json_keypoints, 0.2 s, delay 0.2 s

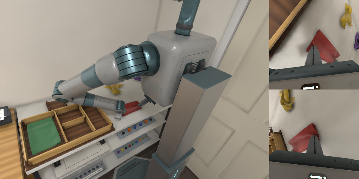R 390 -179 15, 47 36 -81, -56 -59 -59, 2. L 388 30 13, 45 -38 -81, 56 -59 59, 2. Base. Camera -319 550 855, 62 -56 -56, -60 -79 12
{"right": {"points": [334.3, -222.6, 111.8, 396.2, -172.6, 21.3, 384.1, -185.3, 8.6]}, "left": {"points": [334.1, 75.1, 110.2, 394.3, 23.1, 19.6, 382.0, 36.0, 6.7]}, "base": [0.0, 0.0, 0.000]}

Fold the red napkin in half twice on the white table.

{"right": {"points": [344.2, -219.2, 129.4, 403.3, -174.9, 34.2, 390.2, -185.4, 23.3]}, "left": {"points": [342.6, 71.2, 130.4, 399.1, 24.4, 34.9, 386.1, 35.0, 24.0]}, "base": [0.0, 0.1, 0.000]}
